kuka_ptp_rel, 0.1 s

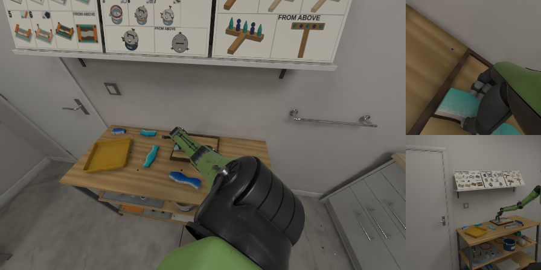R joints 32 28 42 -58 55, 551 -500 890, -4 12 -99, 40 -91 -13, 37, tips 15 20 124, 23 73 125, 7 71 125, -10 43 56. Torso joints 881. Base. Head -57 46. Camera 94 -68 1638, 38 -59 -72, -84 -54 0

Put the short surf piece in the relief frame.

PTP_REL {A1 0.14, A2 -0.03, A3 -0.41, A4 0.29, A5 -0.05}
GRIP(21.7)
